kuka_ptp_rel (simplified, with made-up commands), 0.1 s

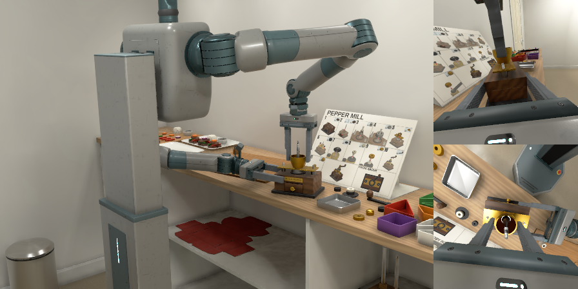R joints 97 27 -124 114 82 -59 -117, 512 -122 131, 0 0 -100, -41 91 0, 64. L joints 7 23 -46 97 109 -21 91, 492 -79 59, 40 -91 -9, -92 -40 0, 100. Torso joints 881. Base. Camera -841 -1400 607, 59 78 -22, 79 -61 -3

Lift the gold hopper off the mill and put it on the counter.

R: PTP_REL {A1 -0.01, A2 0.01, A3 0.01, A4 -0.09, A5 0.17, A6 -0.04, A7 -0.14}
R: GRIP(42.0)
L: GRIP(89.9)
